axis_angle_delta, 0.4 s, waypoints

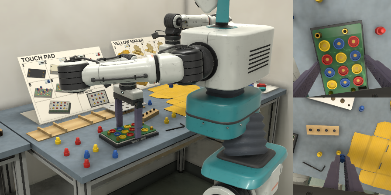R 358 -139 975, 0 0 -100, 0 -100 0, 12. L 350 154 850, 0 0 -100, 97 -23 0, 111. Base. Camera -446 1027 1354, 60 -74 -30, -78 -63 0

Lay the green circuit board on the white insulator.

right gripper: 0.0
left position: 0.0 0.0 0.0; rotation: 0.02 0.98 0.18 0.1; gripper: 12.4
base: 0.0 0.0 0.0
